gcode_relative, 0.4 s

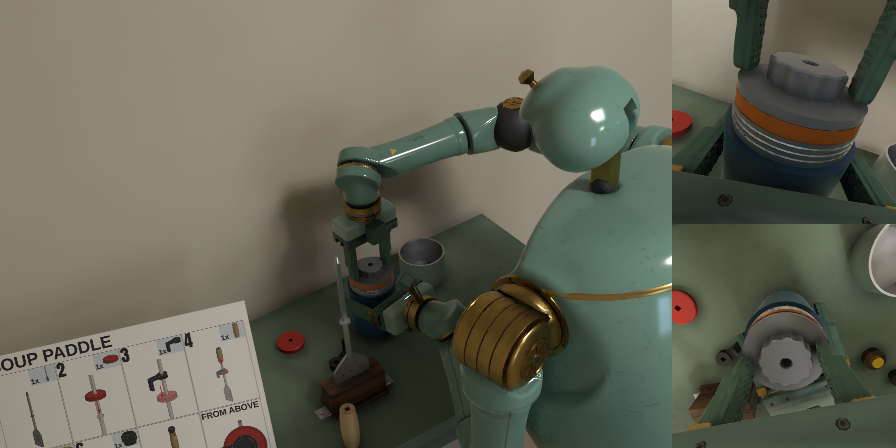R 542 34 148, -1 0 -100, -18 -98 0, 61. L 553 31 77, 99 -2 -15, -2 -100 0, 91. Base. Camera -437 948 1223, 61 -53 -59, -71 -70 -10

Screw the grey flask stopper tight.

T1 G91 G1 X1.0 Y-0.1 Z0.2 A0.0 B-0.1 C36.0 S60.8
T2 G91 G1 X0.0 Y0.0 Z0.0 A0.0 B0.0 C0.0 S72.0
